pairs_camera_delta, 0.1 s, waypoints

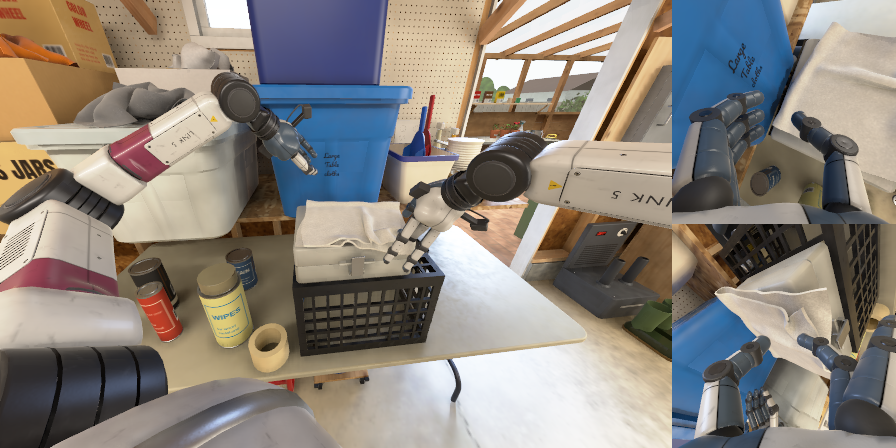R 156 -4 503, -27 30 91, -34 86 -38, 31, tips 0 -25 145, 23 101 130, 0 23 147, -23 103 129. L -69 -155 598, 49 33 81, 39 75 -54, 31, tips 0 18 145, 23 -31 146, 0 -31 147, -23 -31 146. Head 38 28. Camera 1420, 0 -88 -47

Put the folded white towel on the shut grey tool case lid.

R: position x=-1 y=-4 z=+7 rotation rx=-6.3 ry=-0.6 rz=+5.9 grip=-1 thumb thumb_x=+0 thumb_y=+0 thumb_z=+0 index index_x=+0 index_y=+2 index_z=-1 middle middle_x=+0 middle_y=+0 middle_z=+0 ring ring_x=+0 ring_y=+0 ring_z=+0 | L: position x=+1 y=+0 z=+0 grip=-1 thumb thumb_x=+0 thumb_y=+0 thumb_z=+0 index index_x=+0 index_y=-1 index_z=+0 middle middle_x=+0 middle_y=+0 middle_z=+0 ring ring_x=+0 ring_y=-1 ring_z=+0 | head pan=-0.5 tilt=-0.1
